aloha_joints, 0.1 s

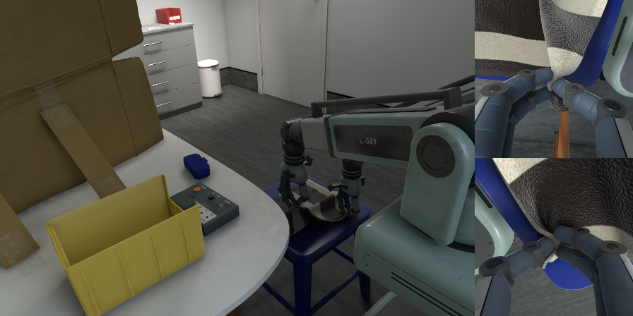R joints -3 56 74 0 -56 28, 460 -148 468, 0 0 -100, 91 -42 0, 0, tips 0 -8 143, 12 8 145, -12 8 145. L joints -15 71 100 0 -70 19, 524 41 570, 1 0 -100, -100 -6 -1, 0, tips 0 7 143, 12 -9 146, -12 -9 146. Torso joints 478. Camera -89 664 1210, 72 -50 -48, -61 -79 -8
[-0.265, 1.231, 0.100, 0.001, -1.223, 0.324, 0.00, 0.000, 0.007, 0.143, 0.012, -0.009, 0.146, -0.012, -0.009, 0.146, -0.055, 0.981, 0.074, -0.001, -0.979, 0.490, 0.00, 0.000, -0.008, 0.143, 0.012, 0.008, 0.145, -0.012, 0.008, 0.145, 0.478]

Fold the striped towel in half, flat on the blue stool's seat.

[-0.276, 1.193, 0.078, 0.005, -1.194, 0.308, 0.00, 0.000, -0.001, 0.139, 0.012, -0.002, 0.142, -0.012, -0.002, 0.142, -0.052, 0.993, 0.068, -0.001, -0.991, 0.461, 0.00, 0.000, 0.000, 0.140, 0.012, 0.000, 0.142, -0.012, 0.000, 0.142, 0.478]
